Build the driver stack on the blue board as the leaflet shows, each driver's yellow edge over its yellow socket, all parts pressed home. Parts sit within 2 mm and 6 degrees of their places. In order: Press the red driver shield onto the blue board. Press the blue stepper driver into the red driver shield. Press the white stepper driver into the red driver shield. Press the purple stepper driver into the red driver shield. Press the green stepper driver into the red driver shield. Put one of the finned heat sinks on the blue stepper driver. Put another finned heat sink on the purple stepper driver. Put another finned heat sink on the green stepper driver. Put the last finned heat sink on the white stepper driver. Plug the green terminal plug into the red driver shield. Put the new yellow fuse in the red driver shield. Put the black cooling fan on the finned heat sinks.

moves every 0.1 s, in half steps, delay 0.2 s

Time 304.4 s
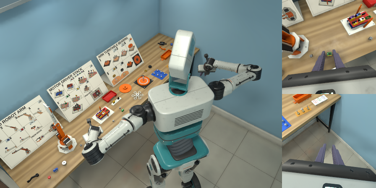C547 R612825604500587549600501497025e665749522 L396847475471587540581500558032e429746386

hold
hold
L500500500
L500500500500500500477
hold
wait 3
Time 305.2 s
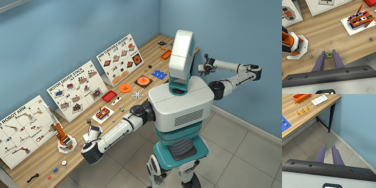C547 R612825604500587549600501497025e665749522 L395848476471587540581500558026e428747387

hold
L500496500
L500488500
L500476500
L500466500
L500466500
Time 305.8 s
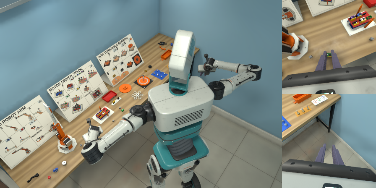C547 R612825604500587549600501497025e665749522 L395846476471587540581500558019e429746386

L500474500
L498484500
hold
hold
hold
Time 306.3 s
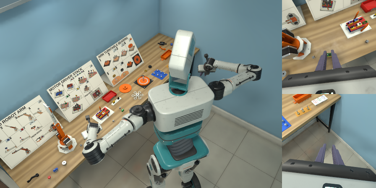C547 R612825604500587549600501497025e665749522 L395839476471587540581500558019e431743385

L500484500
L502466502
L504448511500498500500
L506440527500494500500e503506496
L512452561500490500500e470520525
L519468594500486500500
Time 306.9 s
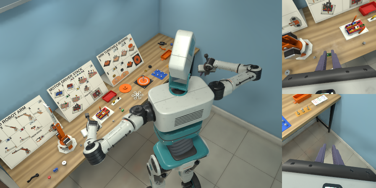C547 R612825604500587549600501497025e665749522 L396830477471587540580500559019e433742383

L521482611500482500500
L522490613502482500500
L522496611502482500500
L523504609500482500500
L520520590500486500500
